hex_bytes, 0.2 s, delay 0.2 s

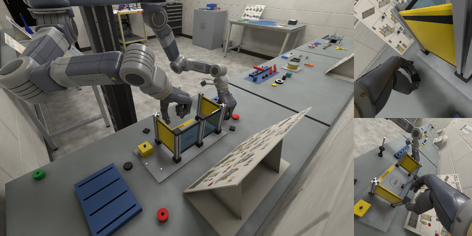R -8 339 428, 0 100 0, 74 0 67, 38, tips 15 20 125, 24 73 125, 6 73 125, -10 40 62, -22 40 57. L 242 537 686, -1 100 -1, -40 0 92, 21, tips 15 -29 124, 24 -66 125, 6 -65 125, -10 -40 63, -21 -39 57. Base. Camera 568, 0 63 78, 100 0 0

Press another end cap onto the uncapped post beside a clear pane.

A9A8328A18047F37199928008008008008008008008008008008078157FF7F88128667A35997EF7EF749EF88008008008008008008008008008017FF7F27FA8027EC800800800
